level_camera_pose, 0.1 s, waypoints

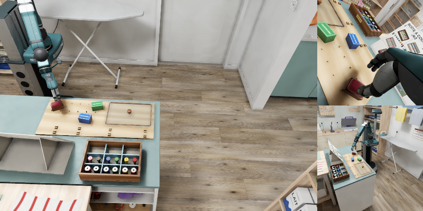R -536 1014 998, 1 100 -1, 42 -2 -91, 55, tips 15 12 125, 21 82 125, 4 82 125. Base. Camera 1133, 4 73 68, 100 -6 0
R366754499501600499542498409055t500500500i500500500m500500500 B500500500

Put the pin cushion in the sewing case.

R366754499501600498543498410055t500501500i500499500m500499500 B477500500
